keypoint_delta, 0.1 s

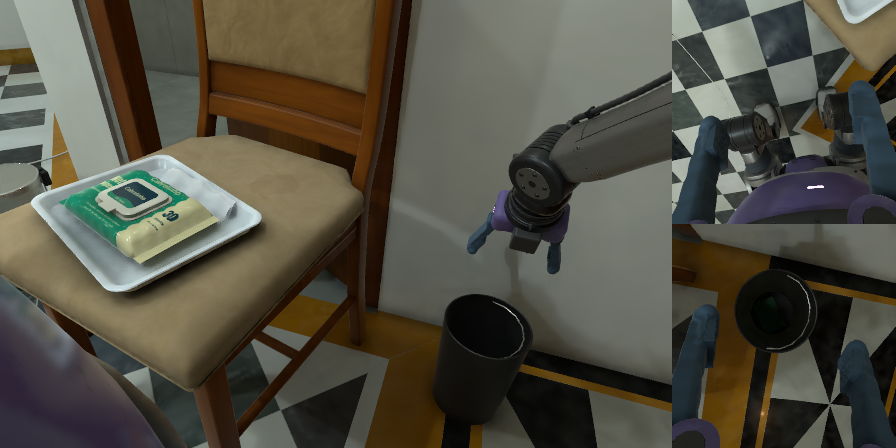R 275 411 513, 15 91 39, 93 0 -37, 100. L -340 127 280, 0 100 0, 89 0 45, 100. Camera 810, 1 58 81, 100 -2 0

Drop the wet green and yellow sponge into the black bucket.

done
